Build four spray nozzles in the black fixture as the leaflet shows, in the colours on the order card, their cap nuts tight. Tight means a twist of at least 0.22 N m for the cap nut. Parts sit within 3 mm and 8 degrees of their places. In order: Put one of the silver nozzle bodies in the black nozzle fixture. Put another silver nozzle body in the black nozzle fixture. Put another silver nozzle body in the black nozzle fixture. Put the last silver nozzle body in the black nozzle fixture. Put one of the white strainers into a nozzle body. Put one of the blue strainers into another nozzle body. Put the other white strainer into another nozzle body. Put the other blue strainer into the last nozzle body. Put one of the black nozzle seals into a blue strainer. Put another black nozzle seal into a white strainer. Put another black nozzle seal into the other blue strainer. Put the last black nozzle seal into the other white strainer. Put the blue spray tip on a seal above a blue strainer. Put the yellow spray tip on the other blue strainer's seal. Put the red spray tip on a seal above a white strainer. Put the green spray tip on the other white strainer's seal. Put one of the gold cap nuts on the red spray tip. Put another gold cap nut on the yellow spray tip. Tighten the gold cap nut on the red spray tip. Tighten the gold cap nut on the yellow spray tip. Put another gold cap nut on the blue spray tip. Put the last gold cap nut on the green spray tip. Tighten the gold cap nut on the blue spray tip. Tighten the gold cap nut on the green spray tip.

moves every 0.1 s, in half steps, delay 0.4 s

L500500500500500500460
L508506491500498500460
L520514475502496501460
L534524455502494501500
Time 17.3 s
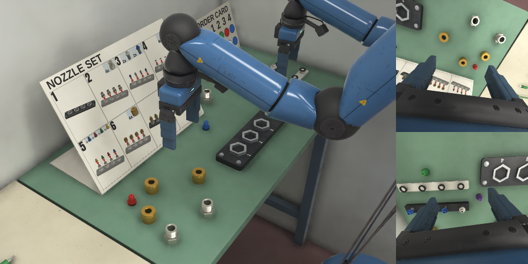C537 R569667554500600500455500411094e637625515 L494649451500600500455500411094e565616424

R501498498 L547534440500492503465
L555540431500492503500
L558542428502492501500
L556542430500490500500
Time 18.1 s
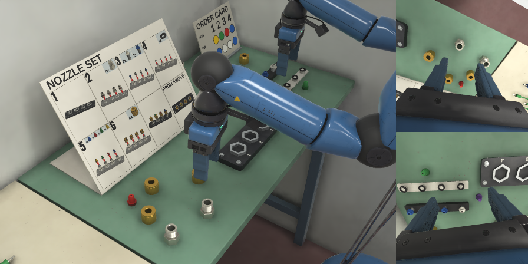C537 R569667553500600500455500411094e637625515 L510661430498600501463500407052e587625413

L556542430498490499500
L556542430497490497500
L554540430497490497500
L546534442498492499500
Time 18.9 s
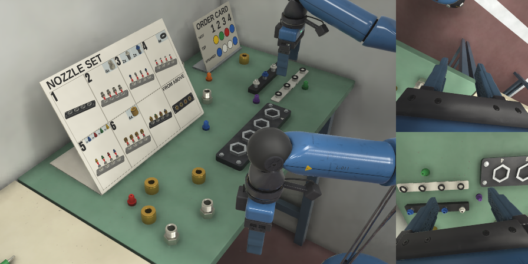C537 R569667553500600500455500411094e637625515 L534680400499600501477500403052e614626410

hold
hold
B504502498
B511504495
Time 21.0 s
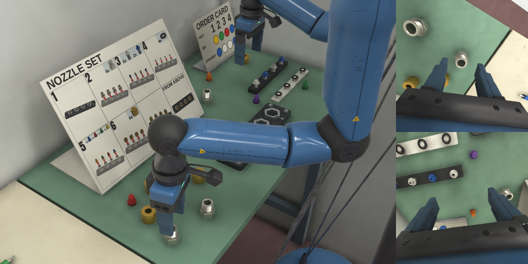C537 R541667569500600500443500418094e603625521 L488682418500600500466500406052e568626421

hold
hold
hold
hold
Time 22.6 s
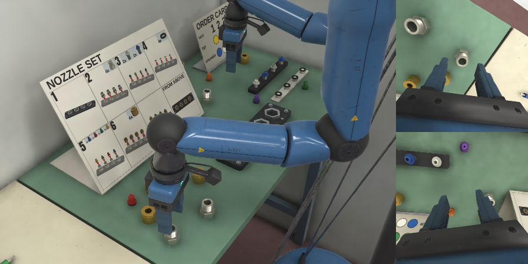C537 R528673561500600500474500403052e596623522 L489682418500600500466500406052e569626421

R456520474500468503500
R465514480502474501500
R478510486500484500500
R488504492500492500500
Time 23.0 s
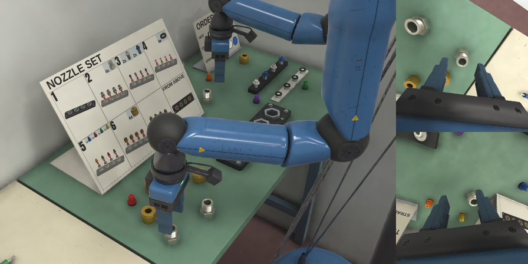C537 R517679555501600500500500400052e589621523 L489682418500600500466500406052e569626421

hold
hold
hold
R502512501 L500514500
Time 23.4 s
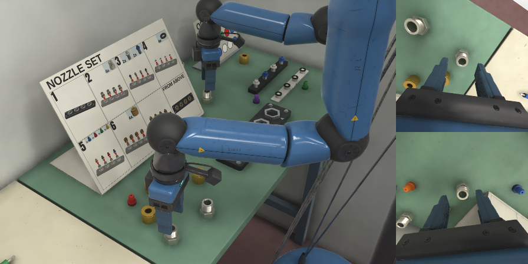C537 R510682551500600500517500401052e585619522 L489682418500600500466500406052e569626421

R500526500 L500528500
R500532500 L500532500
R499530502499500502500 L500530500
R499530502 L498530499
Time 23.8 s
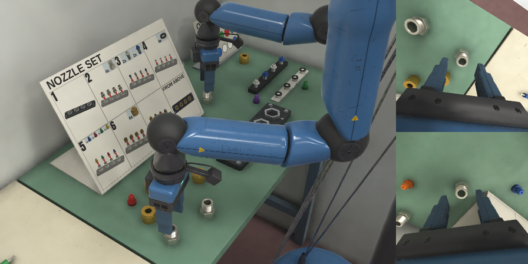C537 R510683551500600500518500402052e585619523 L489683418500600500466500406052e568626421

R500526500 L500528500
R500516500 L500516500
hold
hold
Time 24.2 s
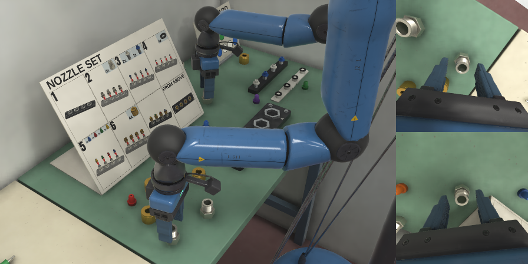C537 R510690551500600500518500402052e584618523 L488690418500600500466500406052e568626421

hold
R503498500500500500466 L501500498500500500466
hold
R500500500
hold
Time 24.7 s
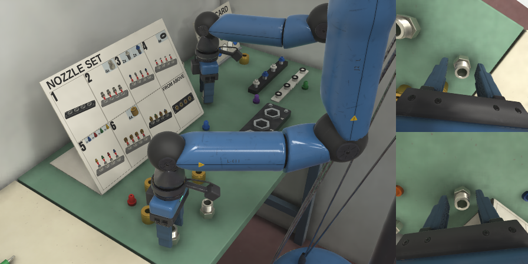C537 R510692551500600500518500402052e583618523 L488692418500600500466500406052e568626421

hold
hold
hold
hold
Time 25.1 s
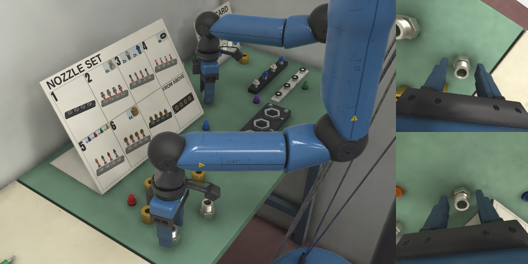C537 R510692551500600500518500402046e583618523 L488692418500600500466500406040e568626421

R501486498 L502486504500502500494
R505462497500502500500 L505462510
R520448480500508500500 L516448527500508500500
R544448459500516500500 L535450554500518500500
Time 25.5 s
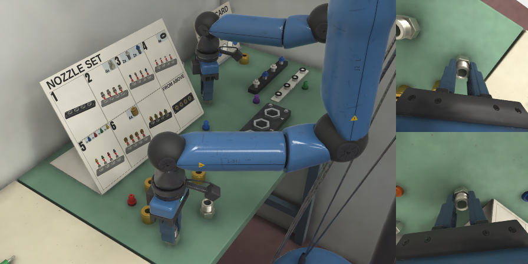C537 R510692551500600500518500402025e583618523 L488692418500600500466500406024e568626421

R566464441500522500500 L547460576500524500500
R576486429500526500500 L554470587500526500500
R579502425498528499500 L555478591501528498500
R577508424498528499500 L553482592503528500500
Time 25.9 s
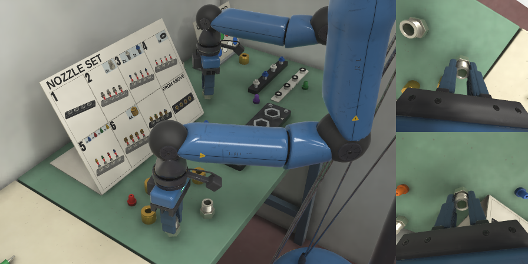C537 R513684548500600500513500401025e590622520 L491684422500600500462500408023e572626420

R576508426498528499500 L546484581501526498500
R576506426500528500500 L535488563501520498500
R568504435500526500500 L522492538501512498500
R554504451498520499500 L511496515
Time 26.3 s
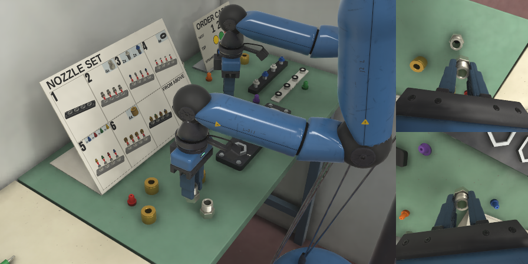C537 R530681533499600500493500400025e609626512 L503678442500600499444499417023e577625412

R532502470498512499500 L502498504
R512502486
R501500498
hold
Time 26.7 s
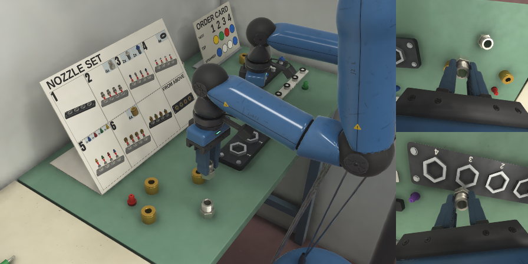C537 R545682518499600501474500404025e626627509 L509676453500600499434499425023e575625409

hold
R503510500
R503522500500502500500
R501524498
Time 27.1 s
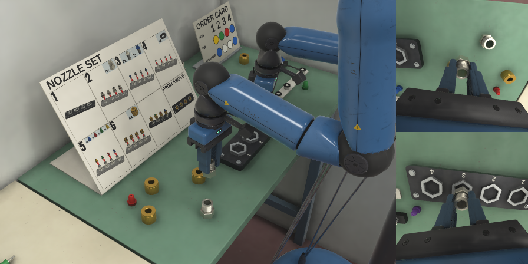C537 R548683515500600500470500405025e627627508 L509676453500600499434500425023e575625409

R500520500
R500512500
hold
hold
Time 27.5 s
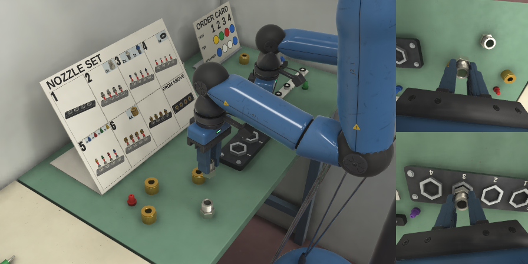C537 R548686515500600500469500405025e628627508 L509676453500600499434500425023e575625409

R500502500500500500527
hold
hold
hold
hold
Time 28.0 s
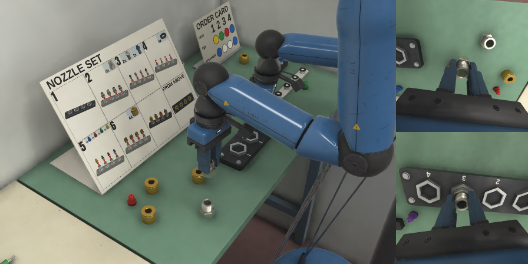C537 R548688515500600500469500405025e628626508 L509676453500600499434500425023e575625409

hold
R500486500 L508500509502504501500
R500462500 L516504527502508501500
R496440507502502501500 L527508548500514500500
